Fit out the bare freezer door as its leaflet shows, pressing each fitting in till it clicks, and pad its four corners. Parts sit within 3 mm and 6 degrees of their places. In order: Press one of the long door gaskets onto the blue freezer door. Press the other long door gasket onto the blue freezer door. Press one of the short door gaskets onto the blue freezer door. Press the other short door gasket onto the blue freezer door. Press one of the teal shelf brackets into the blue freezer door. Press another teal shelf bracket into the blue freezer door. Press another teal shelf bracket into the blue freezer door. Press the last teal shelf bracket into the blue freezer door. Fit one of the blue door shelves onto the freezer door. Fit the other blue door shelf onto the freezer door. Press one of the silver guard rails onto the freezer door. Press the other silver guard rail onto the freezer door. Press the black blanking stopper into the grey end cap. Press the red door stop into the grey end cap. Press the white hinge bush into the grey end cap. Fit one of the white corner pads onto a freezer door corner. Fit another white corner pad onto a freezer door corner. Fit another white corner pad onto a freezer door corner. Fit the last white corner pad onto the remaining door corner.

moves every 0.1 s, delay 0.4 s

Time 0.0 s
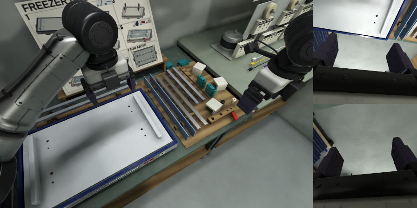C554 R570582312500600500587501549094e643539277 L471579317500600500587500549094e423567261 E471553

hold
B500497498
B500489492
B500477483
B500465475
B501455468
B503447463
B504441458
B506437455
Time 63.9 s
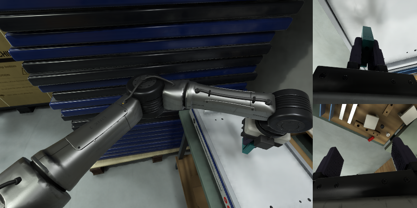C549 R598583188500600500572500431094e586540107 L574609307506599513593499463015e494574324 E544548

L500502507500505500500
L500505514500510500500
L499507521500512500500
L499507524500513500500
L500507524500513500500
L501507521500512500500
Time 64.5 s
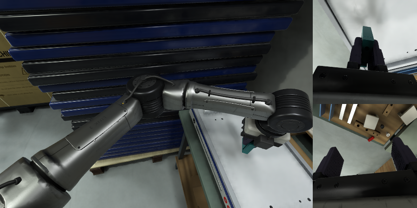C549 R598583188500600500572501431094e586540107 L574609308506599513592499461015e494574324 E544548

L500506518500512500500
L500505515501513500500
L499505518501515500500
L499507521500517500500
L499508524500517499500
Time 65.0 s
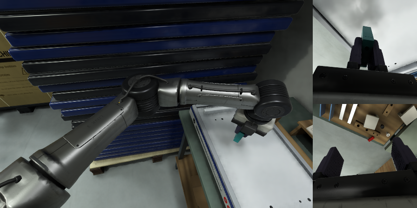C549 R598583188500600500572501431094e586540107 L574613320509599511580500441015e490576326 E544548

L500507525500517499500
L500506522500517500500
L500506519500515500500
L500506518501513500500
L500506519501512500500
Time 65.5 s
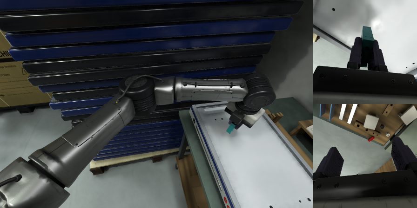C549 R598583188500600500572501431094e586540107 L574616331512599509560500420015e487578328 E544548

L500507520500512500500
L500508521500513500500
L500507517500513500500
L500506513500512500500e501499498
L500510510501508500500
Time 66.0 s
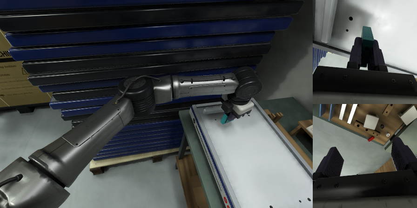C549 R598583188500600500572501431094e586540107 L575620342514599506537500407015e487579329 E544548

L500513509
L500510505
L500503501500500499500
hold
hold
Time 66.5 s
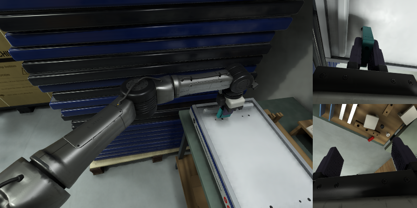C549 R598583188500600500572501431094e586540107 L575624350515599502516500401015e488580327 E544548

L496502500
L494504499499500501500
L495504499
L499503500
L500505500
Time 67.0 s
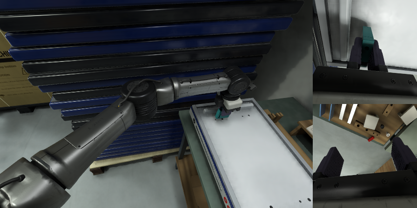C549 R598583188500600500572501431094e586540107 L575626351516599503515500401015e488582327 E544548

L500507500
L500505500
hold
hold
hold
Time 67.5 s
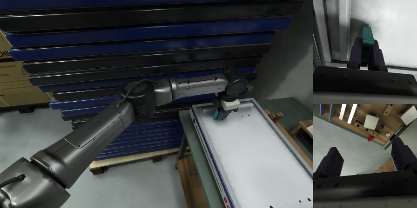C549 R598583188500600500572501431094e586540107 L573628351515599502515499401015e487583328 E544548

hold
L500503501
L500507501
hold
L500505501
hold
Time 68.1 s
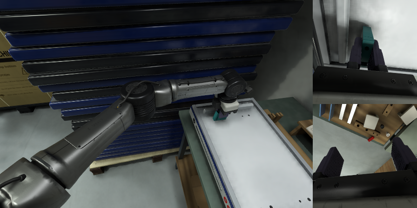C549 R598583188500600500572501431094e586540107 L573630351515599501515499401015e487584328 E544548

hold
L499503501
L499501501
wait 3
L499500501500500501515
L499500501499500500510
hold
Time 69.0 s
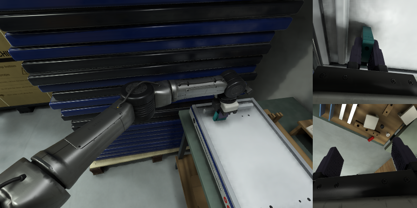C549 R598583188500600500572501431094e586540107 L573631351515599502515499401015e487584328 E544548

L499500501500500501500
L500500500
hold
hold
hold
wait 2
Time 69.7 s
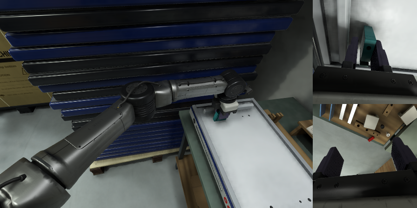C549 R598583188500600500572501431094e586540107 L573631351514599501515499401025e487584328 E544548

L500490500
L500480500
L497475499
L491477496500499499500
L482479493500496499500e475491514
L473481491500494498500e465492518
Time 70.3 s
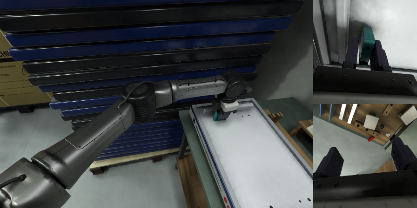C549 R598583188500600500572501431094e586540107 L573629351514599501515499401025e487584328 E544548

L465479488500493498500e457493519
L458477485501493497500e453493519
L454475483501492497500e450490517
L452475483500492498500
L453474483500492498500
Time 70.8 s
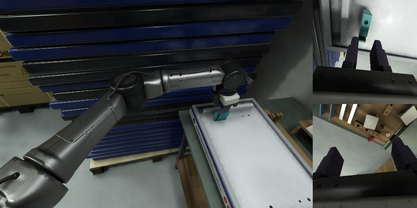C549 R598584188500600500572501431094e586540107 L566617348516599503520499402025e478579334 E544548

L454474483500492497500
L454474483501491497500
L453474483501491498500
L454474483501492498500
L455474483501492498500
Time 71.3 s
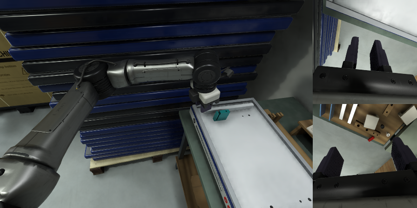C549 R598583188500600501572501431094e586540107 L544605341520598507532500405025e452574342 E544548

L454474483501491498500e459487496
L453473483501491498500e459486494
L453474484501492498500e460489492
L454474484501492498500e461489490
L454474483501491498500
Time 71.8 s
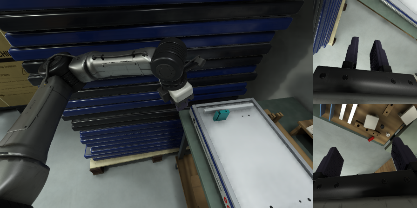C549 R598583188500600501572501431094e586540107 L519591332524596513547500412025e430569343 E544548

L454473483501491498500
L454474483502492498500
L455475484502492498500
L461479486501493498500
L469483489501494499500
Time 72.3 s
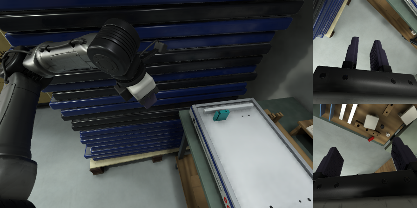C549 R598583188500600500572501431094e586540107 L492575322526594520562500421025e409562338 E544548

L482490494
L494496498
hold
hold
hold
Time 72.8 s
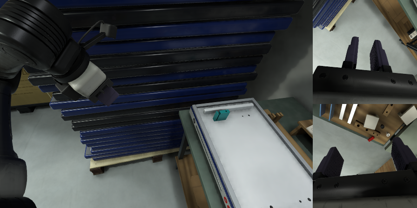C549 R598583188500600500572501431094e586540107 L470564314527592527572500430025e393560330 E544548

R507511496500504500500
R515522492500508500500 L500500500
R519528490500510500500
R521530489500510500460
R520528489500510500460
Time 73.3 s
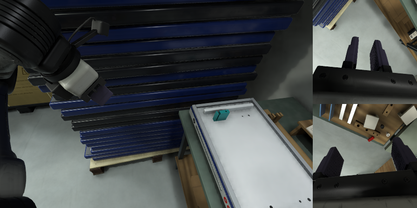C549 R598583188500600500572501431094e586540107 L469563313526592528572500431025e392560330 E544548

R518525490500510500460
R520527489500512499460
R523532487500514499460
R524534486500515500460
R524533486500514500465
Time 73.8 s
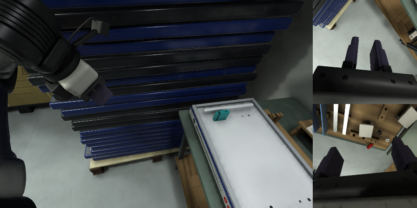C549 R607596183499600501561501421094e586548104 L468563313526592527572500431025e392560330 E544548

R521530488500512499500
R518527490500511499500
R518527490500510500500
R519528489500510500500
R517527490500509500500
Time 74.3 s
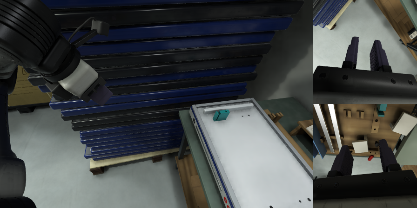C549 R618612177499600501540501408052e586550104 L468563313526592527572500431025e392560330 E544548

R514524492500509500500
R509522495
R505520498
R502512499
R501504500
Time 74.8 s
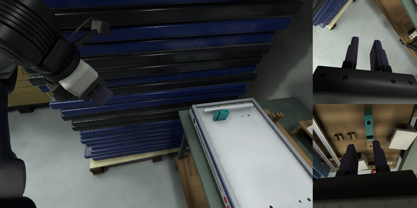C549 R630629170499600501520501402031e589556105 L468563313526592527572500431025e392560330 E544548

hold
hold
R501508499499501499500
R502516499
R501518499
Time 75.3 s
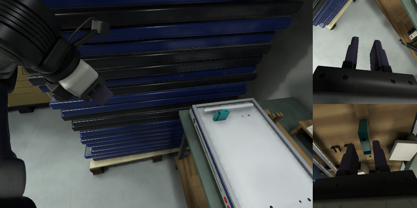C549 R632637169500600501515501401031e591560105 L468563313526592527572500431025e392560330 E544548

R501514500
R501510500
R500509500
hold
R500502500
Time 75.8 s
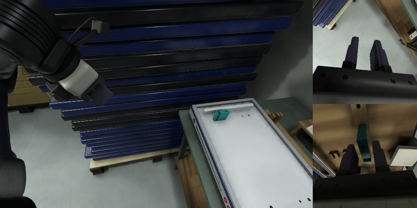C549 R633642169500600500514500401031e592563106 L468563313526592527572500431025e392560330 E544548

hold
R500500500500500500470
hold
hold
hold
hold
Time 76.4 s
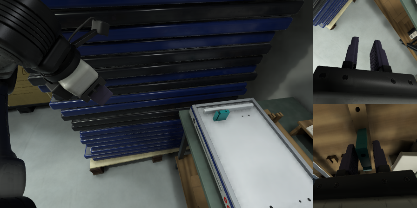C549 R633646169500600500514500401031e593566106 L469563313526592527572500431025e392560330 E544548

hold
hold
hold
R500498500
R500494500
R500490500
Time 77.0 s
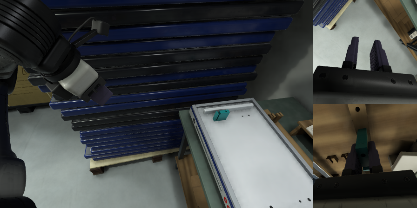C549 R633646169500600500514500401016e593566106 L468563313526592527572500431025e392560330 E544548

R500489500
R500491500
hold
hold
R500500500
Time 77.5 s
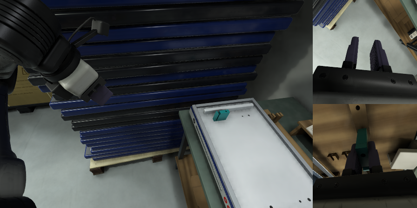C549 R633643168500600500514500401015e592564106 L468563313526592527572500431025e392560330 E544548

hold
R499492502
R498480506
R495468513
R491461519
R487462528
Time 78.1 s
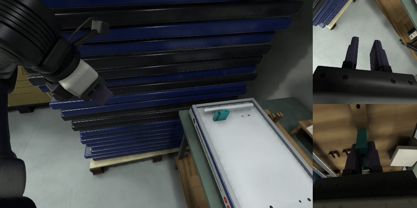C549 R633641168500600500514500401015e592563106 L468563313526592527572500431025e392560330 E544548

R483467536
R480476543
R477485547
R476492550e522567545
R476496551e522541550
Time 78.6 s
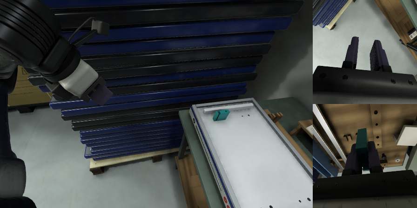C549 R628623179501600500514500401015e592563106 L469563313526592527572500431025e392560330 E544548

R477499552e521522550
R476500551e519511549
R475500552e518502549
R476501552e516497549
R477500551e513494550
